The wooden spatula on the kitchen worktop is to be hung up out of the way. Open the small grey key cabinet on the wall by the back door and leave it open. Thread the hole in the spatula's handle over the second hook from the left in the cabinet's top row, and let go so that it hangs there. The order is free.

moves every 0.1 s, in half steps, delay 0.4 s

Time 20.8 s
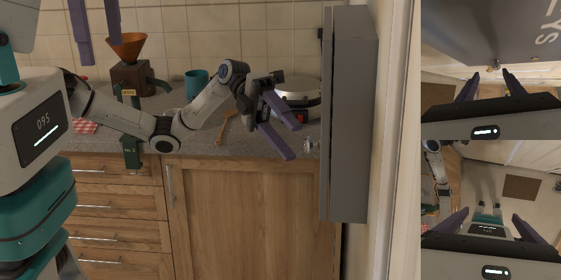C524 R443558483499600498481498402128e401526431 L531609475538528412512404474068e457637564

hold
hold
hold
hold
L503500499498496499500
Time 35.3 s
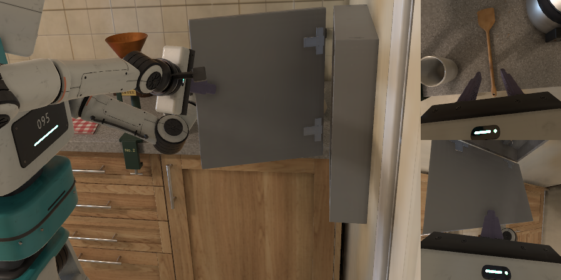C524 R491590517543544579480590461000e419547404 L492659627508596526599496484057e462630548

R500500539500504500500
R504500533500504500500
R502498529500504500500
R501500522500504500500
R503500515
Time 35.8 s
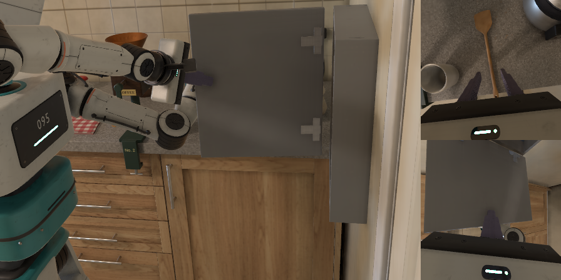C524 R490590531547544576478590462000e416538421 L492659628507597525598498479057e463628549

hold
R501500503
hold
hold
R501500510500502500500
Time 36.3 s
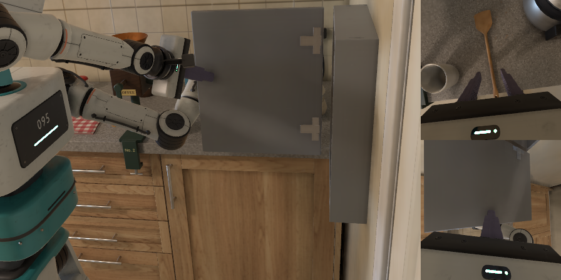C524 R491590538550544575476590463000e415535431 L492659628507596525598498479057e463628549

R504500521
R505500526500504500500
R505500524
R502500513
hold
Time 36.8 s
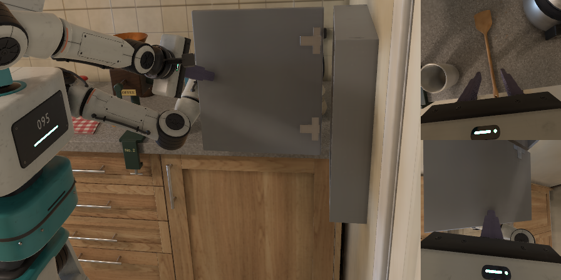C524 R491590540550544574476590463000e415534432 L492659628507596525598498479057e463628549

R500500500
hold
R501500503
R503500511500502500500
R505500519500504500500
R506500525
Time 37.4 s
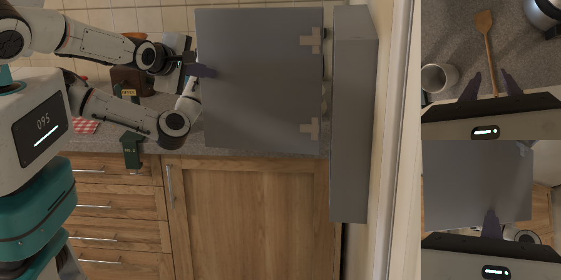C524 R492590544551544574475590463000e414534438 L492659628507597525598498479057e463628549

R506500522500502500500
R504502514500502500500
hold
hold
hold
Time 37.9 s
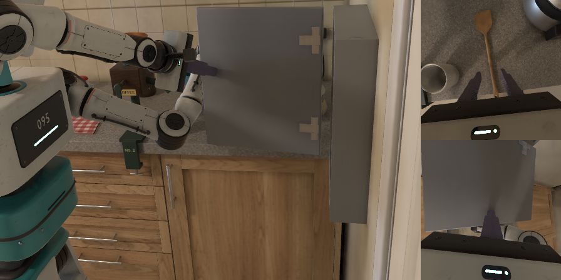C524 R493590548553544572475590464000e413534443 L492659628507597525598498479057e463628549

R502500508500502500500
R505498519
R506498525500502500500
R507500523500504500500
R505500512
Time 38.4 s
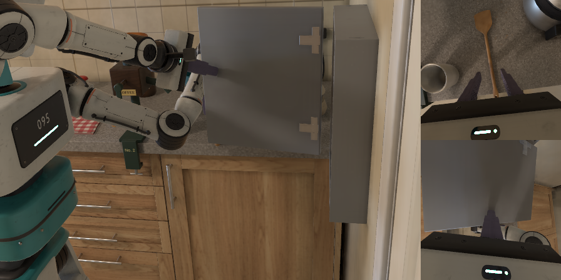C524 R493590550554544572474590464000e413534447 L492659628507596525598498479057e463628549

hold
hold
hold
hold
hold
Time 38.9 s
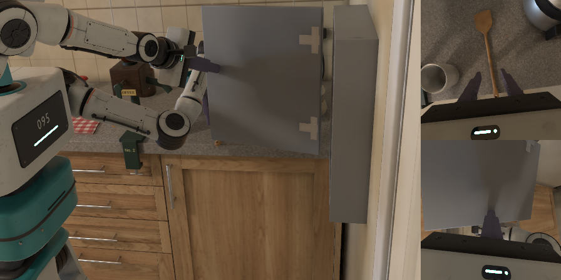C524 R495590554555544570473590465000e412535452 L492659628507596525598498479057e463628549

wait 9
Re509502493
Re511504490
Re520510482
Re537520464
Re562536441
Re581554425
R516486496e594572419
Re598588421
Re589596432
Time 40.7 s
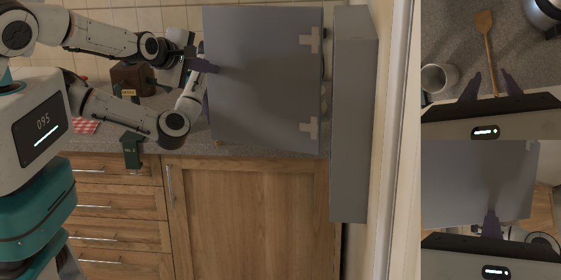C524 R493592555553547571472588462000e414536450 L492659628507597525598498479057e463628549

Re561584459
R501498505e537558485
R505500515501500498500
R508500521501502498500
R512500530
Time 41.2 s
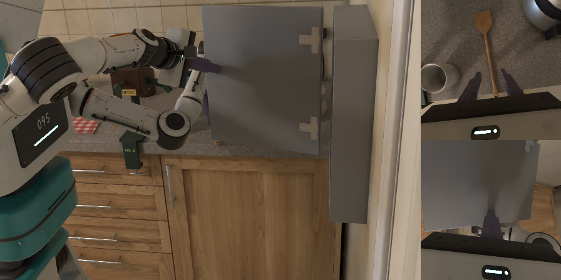C524 R495590554555545570473590465000e434555435 L492659628507597525598498479057e463628549

R515500534
R515500534501500498500
hold
hold
hold
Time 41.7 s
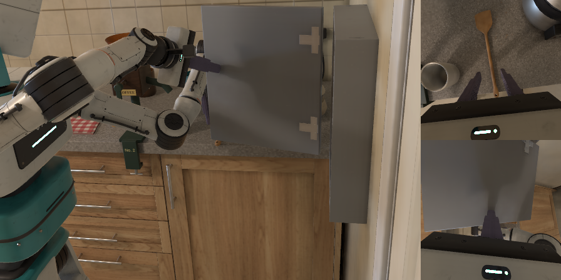C524 R495590554556545569472589465000e436558436 L492658627507596526598498479057e463628549

R508500521
R502500504
R494500475
R481500445
R476500419499500502500
R478502408496500502500
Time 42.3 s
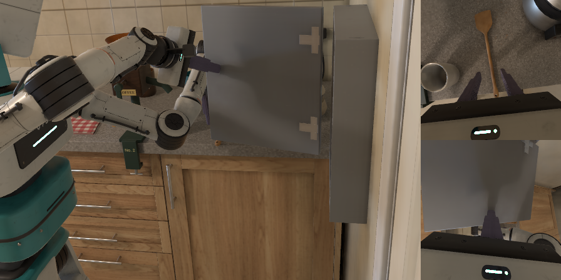C524 R495590554557545569472589465000e435558436 L492659628507596525598498479057e463628549

R480508404495500504500e470490413
R481510403494500506500e464490416
R483512402494500506500e464498419
R485516403492500505500e463506420
R488522402492500505500e459512423
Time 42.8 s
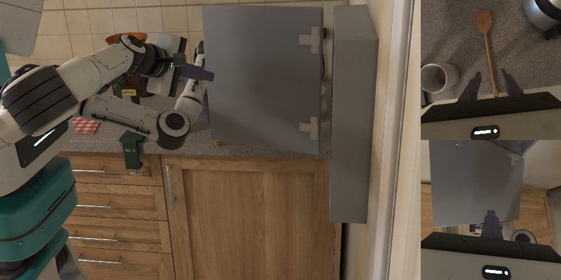C524 R490590536557545569472589464000e433557419 L492660628507597525598498479057e463628549

R491524402494502506500
R491526402494502506500
R491532404493500508500
R496534405494500506500
R498532404492500505500
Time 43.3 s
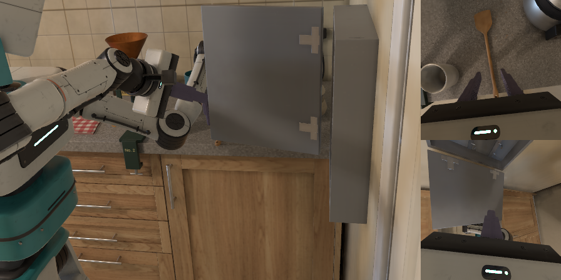C524 R487594509555551566468586460000e423558396 L492660628507597525598498479057e463628549

R501534403492500505500e452534448
R506538404494502506500
R509540406494502506500
R512542405494502506500
R515542404494500506500
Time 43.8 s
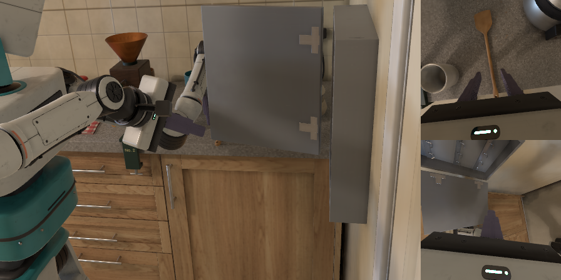C524 R485603482553557563464582456000e410568377 L492659628507597525598498479057e463628549

R517544403492500505500
R519542412494502503500
R520538423495502504500e479520488
R516530442e485508494
R510522459496500502500e493508496
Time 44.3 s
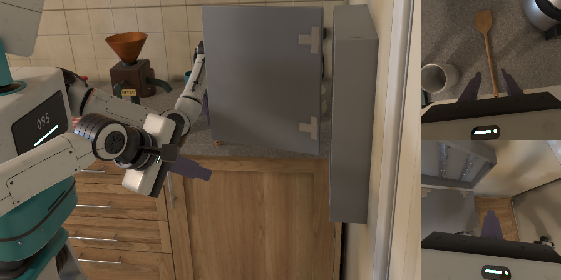C524 R489615453551563559459578452000e397581365 L492659628507597525598498479057e463628549

R508510479e497502498
hold
hold
hold
L502504501497500501492
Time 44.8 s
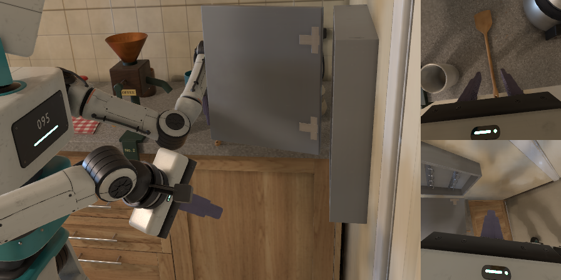C524 R492622439549566557457575450000e393585363 L492659628507597525598498479057e463628549

L501512503494498503500e507484504
L500520507489498503500e511472509
L504524509487498502500e511474520
L504524509486498504500e506484529
L505524508486498504492
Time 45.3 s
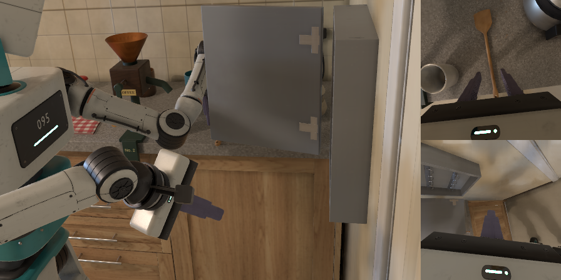C524 R492622439550566557457575450000e393584363 L492660628506597524598499479057e463628549

L503520506487498502500
L502514504493500500500
R498500499 L502506501496500500500
hold
L500500500500500500500
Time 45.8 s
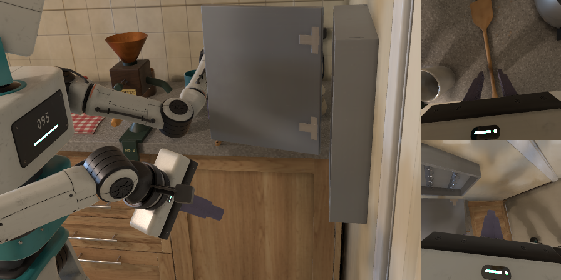C524 R492622439550566556457575450000e393584363 L493666631503599512598500481041e466622555

hold
hold
L500502500
L500506500
L500508500
L500506500
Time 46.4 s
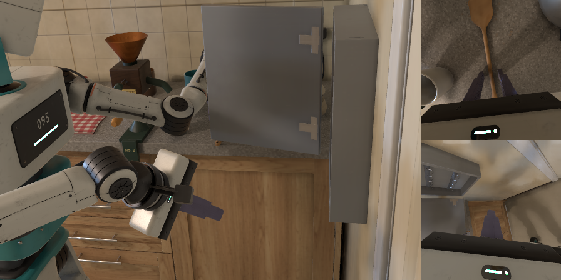C524 R492622439550566557457575450000e393584363 L493668631502600509598499482041e466621558

hold
L500502500
hold
hold
L500502500500500500460
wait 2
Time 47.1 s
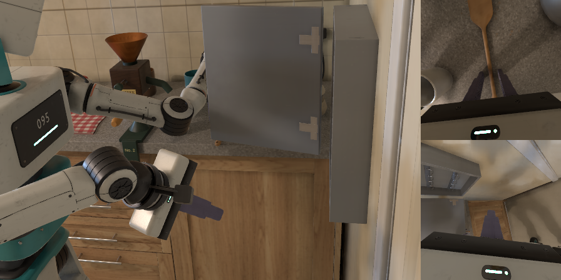C524 R492622439550566557457575450000e393584363 L493669631503600509598499482042e466622558

hold
L497502501
hold
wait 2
L500492500
L497478498
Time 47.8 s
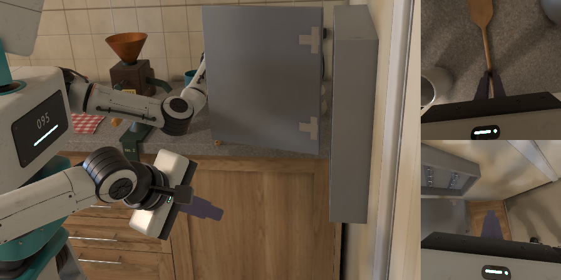C524 R492622439550566557457575450000e393584363 L493669631503600509598499482011e466622558

L492464493e509476489
L487452487503500499500e512464475
L473440482515496495500e510462439
L458430477528494491500e500482409
L451420473533492491500e489502408
L451416473533492491500
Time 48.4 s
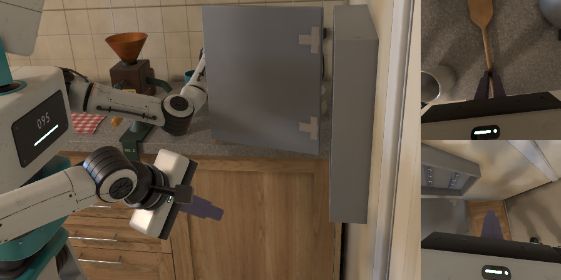C524 R492622439550566556457575450000e393585363 L492664630503600509598499481011e467617555

L452416474533492491500
L452414474533490491500
R500500500 L455412474531490490500e477522452
L459416476530490488500e478520459
L460422477529488487500e478522466
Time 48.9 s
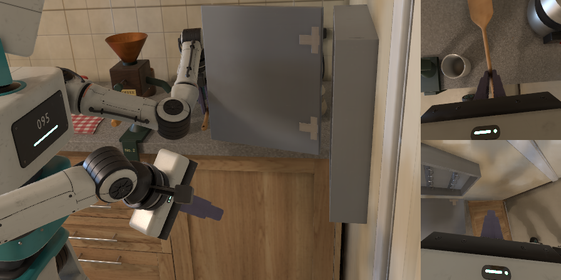C524 R492622439549566556457575450000e393584363 L481643623511593535599494486011e464616532

L464424474527488486500e480532479
L471430474525488485500e482538492
L477438472525488485500e482544503
L482448471524488484500e481548509
L488456470523490481500e476544502
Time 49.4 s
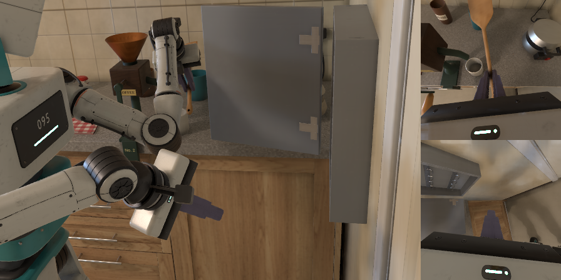C524 R492622439549566557457575450000e393585363 L470623617516579559599486492011e459620523

L494462471521490480500e476544502
L499470469519492479500e475548511
L505480473517494482500e473546510
L506488478514496485500
L506494482509498489500
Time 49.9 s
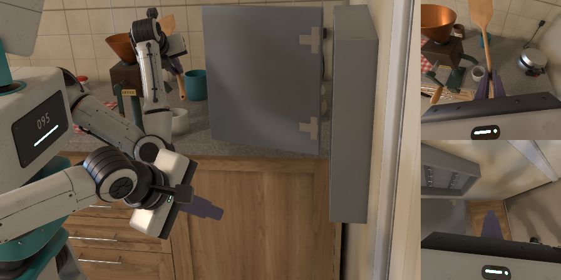C524 R492622439550566556457575450000e393584363 L464607609520561577596471498011e454632522

L504498489507500492500
L503500495
hold
hold
hold
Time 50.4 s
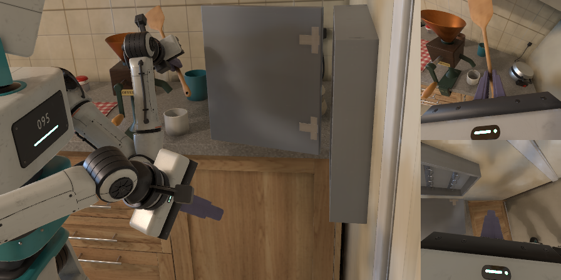C524 R492622439550566556457575450000e393585363 L465602602525545586590456497011e446643522

Le503502511
L500498500e509508528
L500498500500498500500e512512539
Le510510538
L502500497502500497500
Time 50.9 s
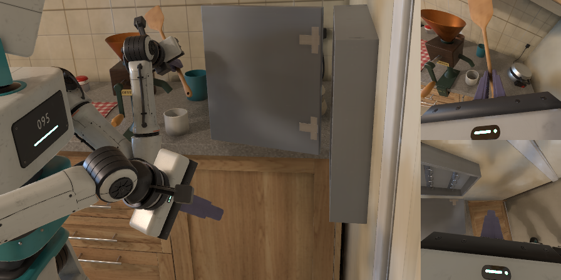C524 R492622439550566557457575450000e393585363 L465602602525544586589455497011e446644522

L505500491506500494500e482516494
L509502484508500491500e472526488
L511506481510500487500
L515514479513500482500
L517520475514500480500
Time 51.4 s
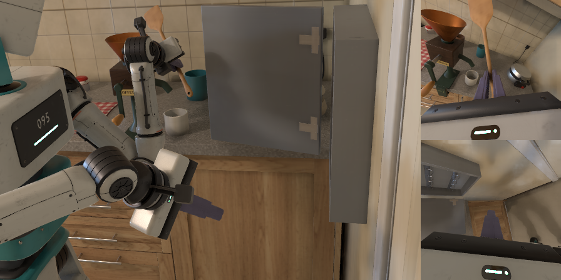C524 R492622439550566556457575450000e393584363 L466602601525541587588453497011e446647529

L519530476514502480500
L520538477512506479500
L520544482510508478500
L519550483508510479500e417548558
L519556483505512480500e416540564
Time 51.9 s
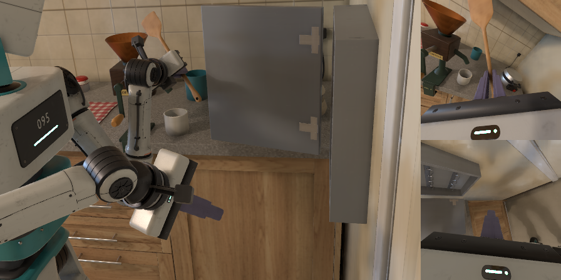C524 R492622439549566557457575450000e393584363 L470607595531526591579440490011e431660532

L518562485502514480500e410530554
L516564484498516480500e409522549
L515564483496518484500
L515564483493520484500
L513564482490522485500
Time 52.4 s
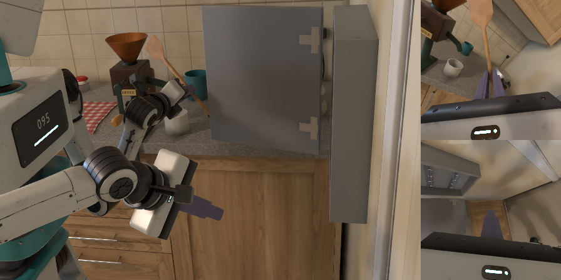C524 R492622439549566557457575450000e393584363 L475619591542513590566428479011e412671543

L512560479487522487500
L514556476484522491500
L515552474483520493500e456490532
L514550471482520492500e461490531
L518546469481520493500e468492523
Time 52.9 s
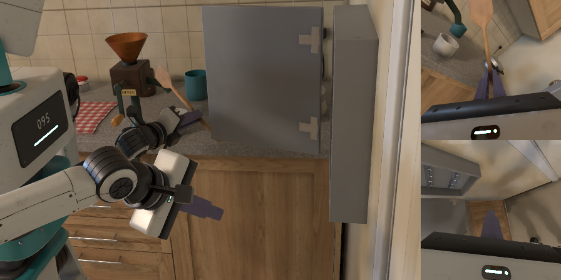C524 R492622439549566557457575450000e393584363 L479637586560510580549417474011e387674556

L519540467480520495500e477492519
L522534467478518494500
L523530465477518496500
L524526463479518497500
L525520461479516497500
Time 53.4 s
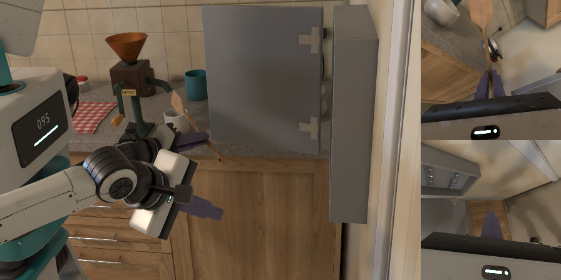C524 R492622439549566557457575450000e393585363 L484651577575517564538410480011e375672564

L529518459476514497500
L530514457476514497500
L531510455478514498500e522506502
L531504455477514500500
L532502454477514500500
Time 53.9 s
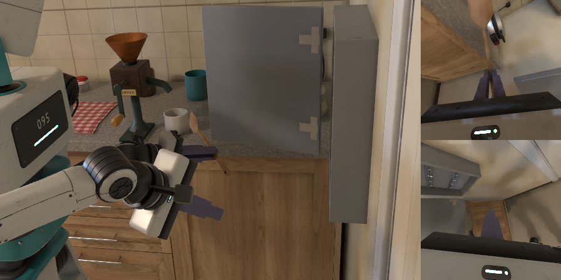C524 R492622439550566556457575450000e393584363 L490658567584526547532405495011e373671566

L533498452477512500500
L533494452476512502500
L533492452476512502500
L532488454477510503500e548504482
L530484453477508503500e552504479
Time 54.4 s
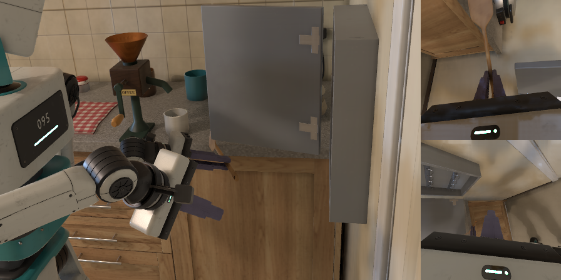C524 R492622439550566556457575450000e393584363 L499660554589534529532406512011e380672563

L531480455477508503500
L530478457477508503500
L529476459477506503500
L528474461479502504500
L527474465478500506500e555488462
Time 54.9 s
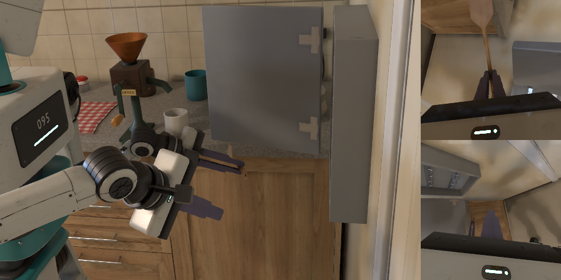C524 R492622439550566556457575450000e393584363 L508656541590541513536412530011e392674557

L526472467476500505500e559486474
L525470466475498506500e558484472
L522468467475498506500e556478463
L522466467475498506500e554476467
L520464466475496506500e554472467
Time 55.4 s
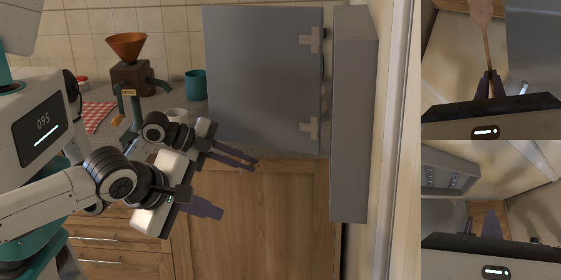C524 R492622439550566556457575450000e393584363 L516649530589546501541422547011e407672547

L520462466474496508500e549468459
L518462466474496508500e544466456
L518460469475494506500
L518458469476494505500
L519454472476494505500
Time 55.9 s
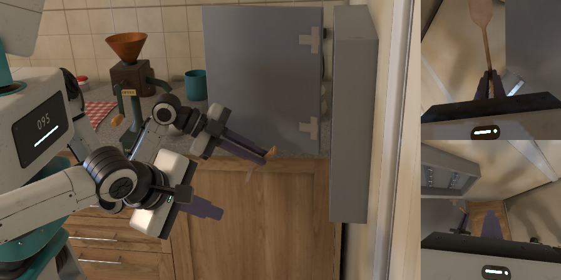C524 R492622439550566556457575450000e393585363 L522639521586551491544438565011e422667538

L520452477476494505500e545460482
L523450481478492506500e549462499
L525448485477492503500e543458493
L526444487477490503500e537454480
L527442490480490502500e540452487
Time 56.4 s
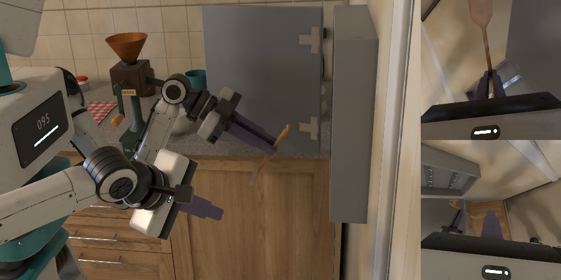C524 R492622439550566556457575450000e393585363 L527627512583554483544458580011e433657526

L529442494481490501500e539452493
L529444498483490502500e533454491
L523448500486492501500e528454491
L521454500488494500500
L520462502490494501500
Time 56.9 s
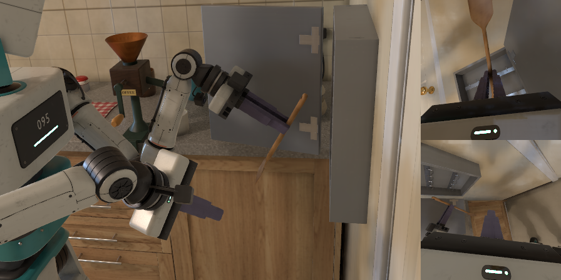C524 R492622439550566556457575450000e393585363 L534612509582553480537477590011e445645523

L517468503493496500500
L512474503496496500500
L508480502496498500500
L504490500
hold
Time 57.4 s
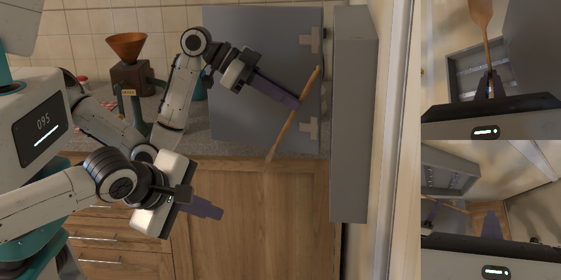C524 R492622439550566556457575450000e393585363 L541599509583552479531489594011e453633521

L500500500500498500500
hold
hold
L500490500499500502500
L499478497498500503500
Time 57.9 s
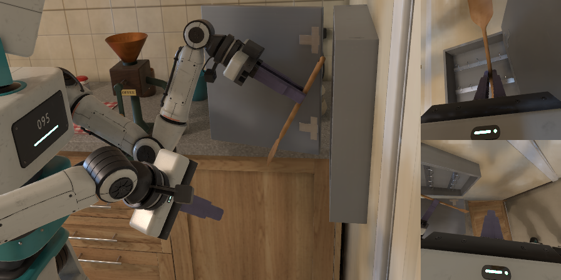C524 R492622439550566556457575450000e393585363 L542596509583551479530491595011e455629521

L500468496498500508500
L500462496497500510500
L503460495496500511500
L506462494496500511500
L508470495496498511500
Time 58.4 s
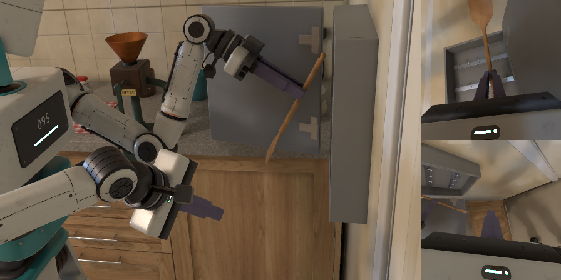C524 R492622439550566556457575450000e393585363 L542593509582553478530493595011e456626520

L509478493494498510500
L512488495495500509500
L514498496498500508500
L515502497
L515500497499500502500
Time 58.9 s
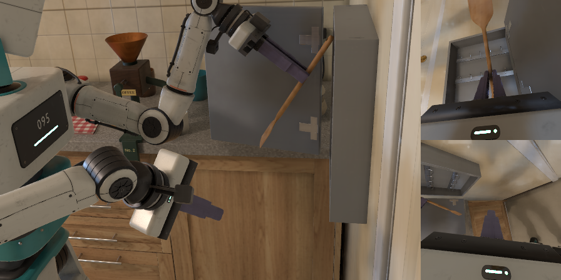C524 R492622439550566556457575450000e393585363 L544584507576561477529500596011e461611520

L508500498
hold
hold
L503500499502500501500
L505500499
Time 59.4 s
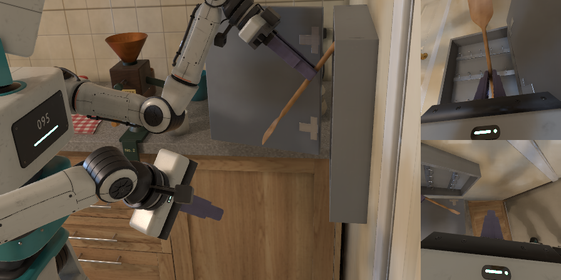C524 R492622439550566556457575450000e393585363 L548583506572564475529504596011e462605521

L506500497
L506500497
L505500499
L504502500
L503502499
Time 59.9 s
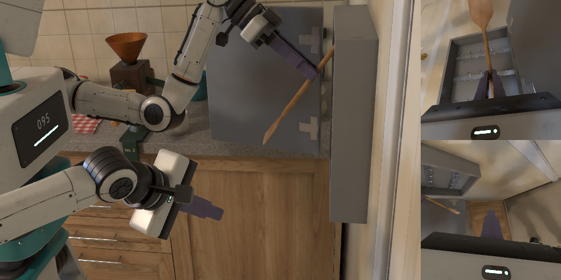C524 R492622439550566556457575450000e393585363 L548583506572565476529503596011e462604521

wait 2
L500502500
L500504500
L501506498
L501504498
L503504499
